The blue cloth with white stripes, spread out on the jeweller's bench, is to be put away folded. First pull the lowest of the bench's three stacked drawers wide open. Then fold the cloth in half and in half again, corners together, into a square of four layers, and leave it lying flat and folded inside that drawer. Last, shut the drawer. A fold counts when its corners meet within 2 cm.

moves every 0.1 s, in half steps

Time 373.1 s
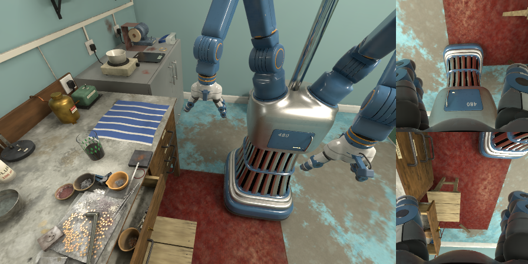C544 R512603392500600500599500486115t500428616i515570617m485570617e541501442 L602609328500600500401500514115t500572616i515429617m485429617e639514381

R496504499 L497502498
R497508498500504500500t500505500i500494500m500494500
R494514498500510500500t500511500i500488500m500488500 L498504499
R492524497500520500500t500511500
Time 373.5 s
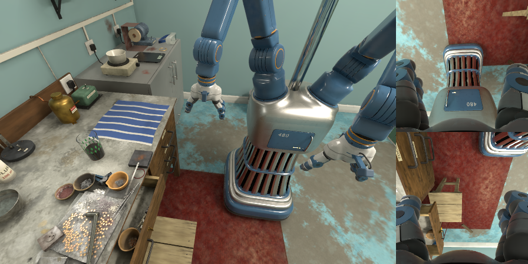C544 R512605392499600500598501480106t500435617i515563618m485563618e541501441 L602609328500600500401500514115t500572616i515429617m485429617e639514381

R490536497499530502500t500510499i500490499m500490499
R487542497500536503500t500510499i500490499m500490499
R487544497500536503500t500511500i500489500m500489500
R488544496499536504500t500511500i500488500m500488500
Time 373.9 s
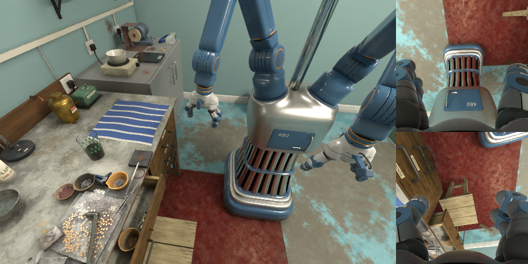C544 R510613391497600500591502458086t500445616i515553617m485553617e536503436 L603609328500600500401500514115t500572616i515429617m485429617e639514381

R488544496498538503500t500512500i500488500m500488500
R486542495499538502500t500511500i500488500m500488500
R485542496500538503500t500512500i500488500m500488500
R487544497499536504500t500512500i500488500m500488500
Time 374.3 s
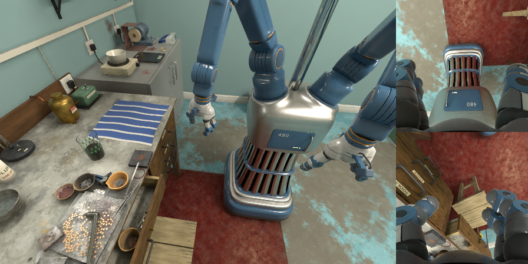C544 R508622391495600500574504433061t500457616i515541618m485541618e532507430 L602609328500600500401500514115t500572616i515429617m485429617e639514381

R487544497498536503500t500512500i500488500m500488500
R487542497498538503500t500510500
R487544497499538504500t500507498i500494499m500494499
R487544500498536506500t500503500i500498500m500498500
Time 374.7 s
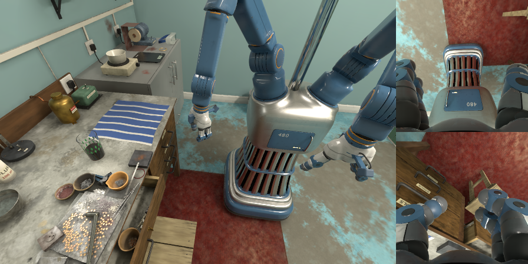C544 R505632391492600501549505413038t500469616i515530617m485530617e528512423 L602609328500600500401500514115t500572616i515429617m485429617e639514381

R488544503496536509500t500504499i500497499m500497499
R486546505494536511500t500512496i500490497m500490497
R485546503494536511500t500502500i500498500m500498500
R485546503496536509500t500505498i500495499m500495499
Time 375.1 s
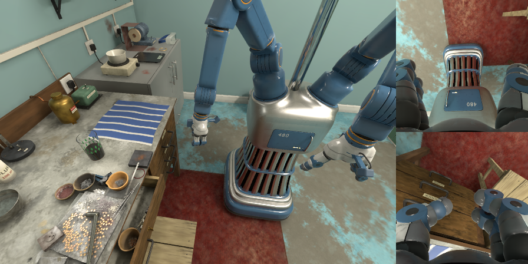C544 R503642392484599500523504403027t500476614i515525616m485525616e528516411 L602609328500600500401500514115t500572616i515429617m485429617e639514381

R486544502496536509500t500496502i500502501m500502501
R485544503494536511500
R485544503496536512500i500502501m500502501
R483544502496536512500
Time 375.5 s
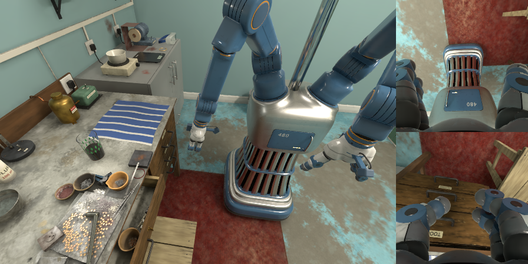C544 R501652393477597502495501400031t500473616i515526617m485526617e534525393 L603609328500600500401500514115t500572616i515429617m485429617e639514381

R486544502494536511500
R486546505493534512500
R487548507493532512500
R488550509490532513500
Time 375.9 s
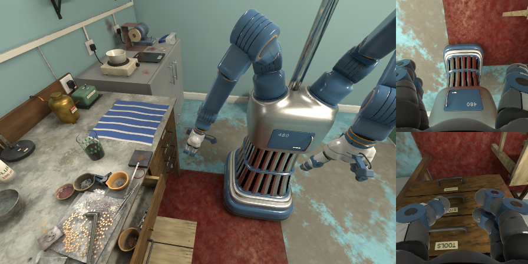C544 R498661394469595503469493405032t500472616i515526617m485526617e539538380 L603609328500600500401500514115t500572616i515429617m485429617e639514381

R489552511488532516500
R489550511488532516500
R490550513488530516500
R490552513487530517500
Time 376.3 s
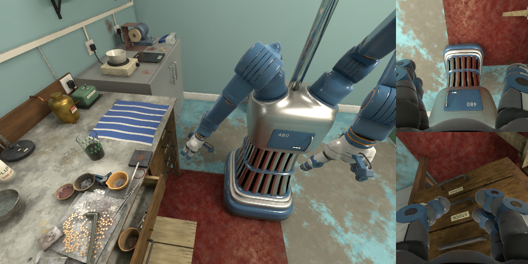C544 R496672397458591503449479417032t500472616i515526617m485526617e543554371 L603609328500600500401500514115t500572616i515429617m485429617e639514381

R490552513487530517500
R490550513486530515500
R490550513486532515500
R489550511487532517500
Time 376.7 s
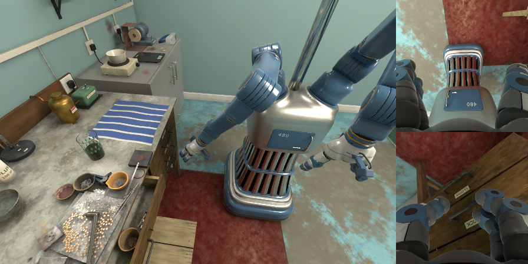C544 R494683400448585505434464434032t500472616i515526617m485526617e545570366 L602609328500600500401500514115t500572616i515429617m485429617e639514381

R489550511487530517500
R487548513485528516500
R486548515482526517500
R483546515480524520500
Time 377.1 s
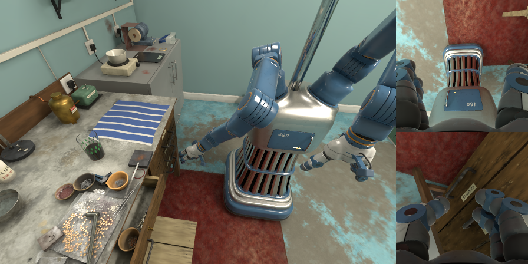C544 R491693404438578507428447455032t500472616i515526617m485526617e548585365 L602609328500600500401500514115t500572616i515429617m485429617e639514381

R482542514480524520500
R481540515480522520500e525560504
R481542515479522521500e524564508
R482542514479522521500
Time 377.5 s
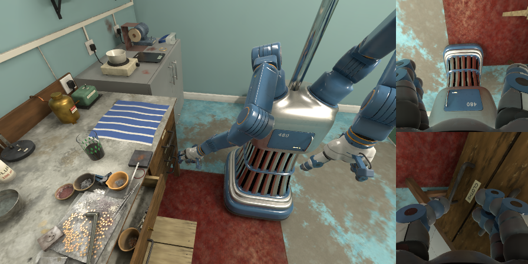C544 R488700407428569507431432475032t500472616i515526617m485526617e550600368 L603609328500600500401500514115t500572616i515429617m485429617e639514381

R482542514480522520500
R482542514480522520500
R481542515480522520500
R484534511482518517500e488530519
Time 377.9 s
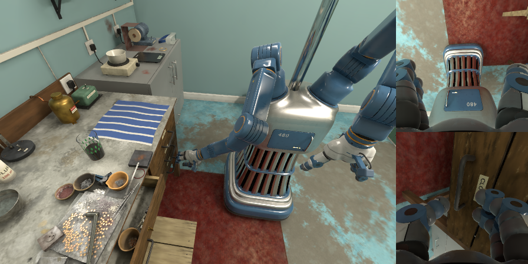C544 R483710411419558510442418501032t500472616i515526617m485526617e550612372 L603609328500600500401500514115t500572616i515429617m485429617e639514381

R488526506489512511500e479514514
R492516504492508507500e491504506
Re501498498
R498504499500500500500
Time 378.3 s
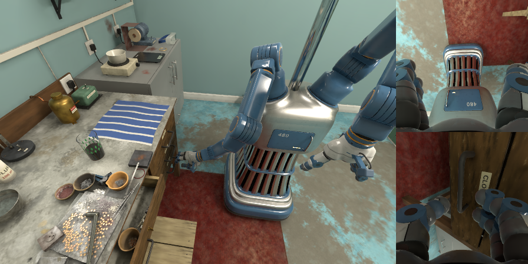C544 R482712411417554512446416508032t500472616i515526617m485526617e547615375 L603609328500600500401500514115t500572616i515429617m485429617e639514381

hold
hold
hold
hold
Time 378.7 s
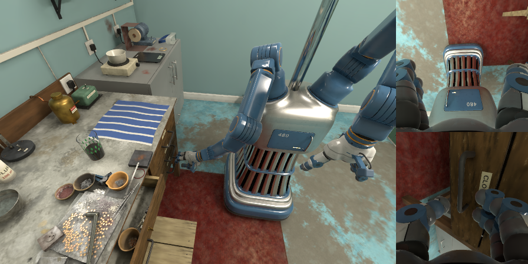C544 R482712411417555512446416508032t500472616i515526617m485526617e546615375 L603609328500600500401500514115t500572616i515429617m485429617e639514381

R497506498
hold
R498506499
hold
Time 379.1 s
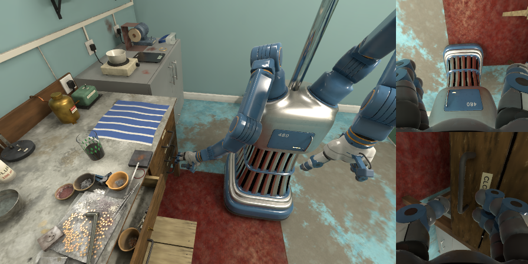C544 R482712411417555512446416508032t500472616i515526617m485526617e546615375 L602609328500600500401500514115t500572616i515429617m485429617e639514381

hold
R493508500
R484514501
R476520502e479504511
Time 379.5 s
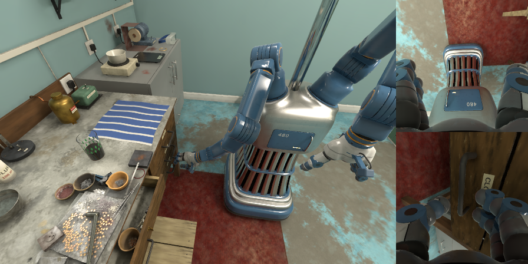C544 R480714411417555512446416508032t500472616i515526617m485526617e546616376 L603609328500600500401500514115t500572616i515429617m485429617e639514381

R468524503e465502519
R465526503e470506520
R468526503
R476520502
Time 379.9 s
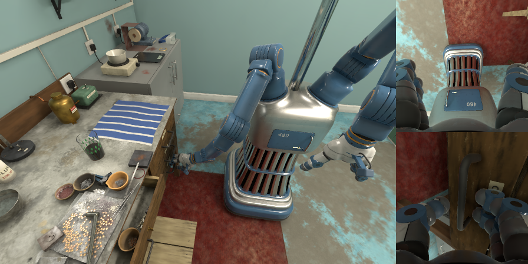C544 R474718412417554512446416508032t500472616i515526617m485526617e538619382 L602609328500600500401500514115t500572616i515429617m485429617e639514381

R482514501
R490510500
hold
hold
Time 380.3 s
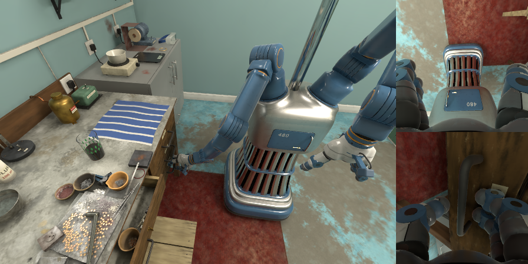C544 R472719412417554512446416508032t500472616i515526617m485526617e537621383 L603609328500600500401500514115t500572616i515429617m485429617e639514381

hold
Rt500503500i500498500m500498500
Rt500505500i500496500m500496500
Ri500496500m500496500
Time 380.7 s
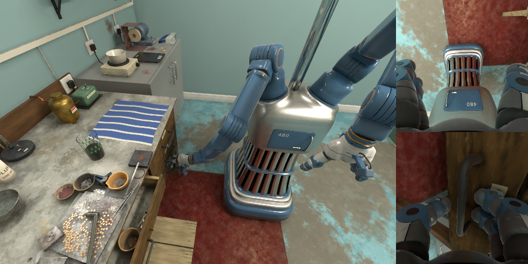C544 R472719412417554512446416508029t500474616i515525617m485525617e537621383 L603609328500600500401500514115t500572616i515429617m485429617e639514381

Rt500505500i500495500m500495500
Rt500505500i500495500m500495500
Rt500505500i500495500m500495500
Rt500505500i500495500m500495500
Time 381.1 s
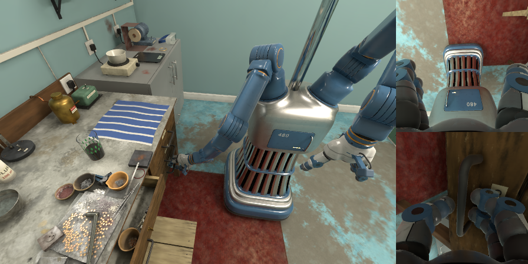C544 R471719412417555512446416508018t500480616i515520617m485520617e537621383 L603609328500600500401500514115t500572616i515429617m485429617e639514381

Rt500505500i500495500m500495500
Rt500505500i500495500m500495500
Rt500505500i500495500m500495500
Rt500505500i500493503m500493503
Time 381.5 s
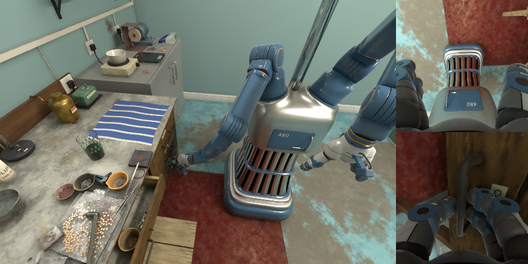C544 R471719412417555512446416508008t500485616i515515618m485515618e537621383 L603609328500600500401500514115t500572616i515429617m485429617e639514381

Rt500505500i500493502m500493502
Rt500503500i500492500m500492500
Rt500501499
Rt500506496i500493497m500494497
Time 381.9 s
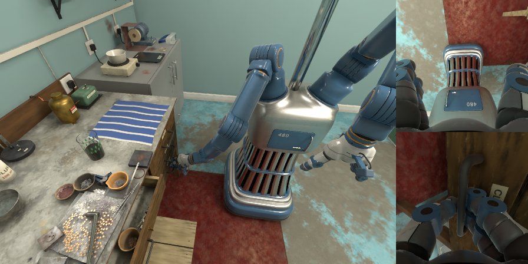C544 R471719412417555512446416508000t500487617i515509620m485509620e537621384 L602609328500600500401500514115t500572616i515429617m485429617e639514381

Rt500515489i500488492m500488492
Rt500521482i500482487m500482487
Rt500521482i500482487m500483487
Ri500487490m500487490
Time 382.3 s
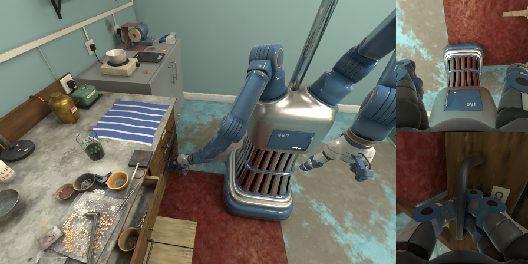C544 R471720412417555512446416508000t500491613i515503616m485503616e537621384 L602609328500600500401500514115t500572616i515429617m485429617e639514381

Rt500518485i500489492m500489492
Rm500490493
R503500500
R510498497
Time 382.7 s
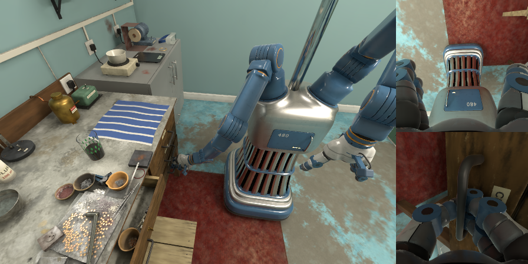C544 R472720412417555512446416508000t500492613i516503616m485503616e537621384 L602609328500600500401500514115t500572616i515429617m485429617e639514381

R521498496t500517486
R535498494
R550498490
R566500490i499490493e521482476
